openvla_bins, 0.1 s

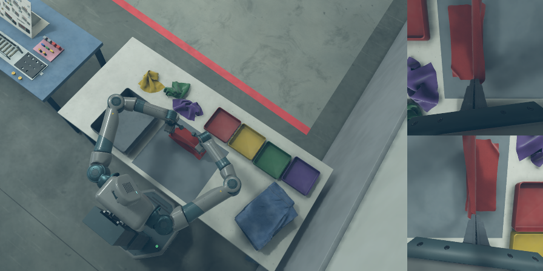R -4 103 2149, -5 33 94, 69 -67 27, 1. L -218 -33 2203, -5 34 94, -46 83 -32, 1. Base. Camera 2976, 5 -34 -94

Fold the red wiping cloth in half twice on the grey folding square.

124 133 126 128 126 123 4 124 132 127 127 130 134 5 128 128 128
